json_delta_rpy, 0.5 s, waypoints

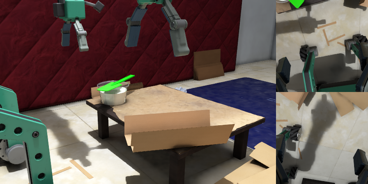R 385 -356 421, 0 0 -100, 0 -100 0, 116. L 399 34 380, 0 0 -100, 0 -100 0, 116. Camera 94 -726 490, 55 78 -29, 82 -57 0

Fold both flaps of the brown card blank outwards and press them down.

{"right": {"position": {"x": 0.2, "y": -0.4, "z": -15.8}}, "left": {"position": {"x": -0.3, "y": 0.3, "z": -16.6}}}
